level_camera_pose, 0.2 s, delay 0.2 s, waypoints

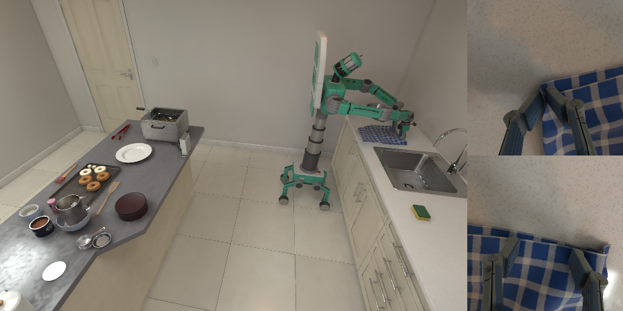R 1493 1084 1817, 17 98 -4, -19 0 -98, 63. L 1524 1085 2000, 20 98 -4, -19 0 -98, 4. Base. Camera 1107, 1 58 81, 100 -1 0
R873771704517598496481500402063 L881771750520598496481500402004 B500500500

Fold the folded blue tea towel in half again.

R873773704517598497481500402063 L881771750520598496481500402000
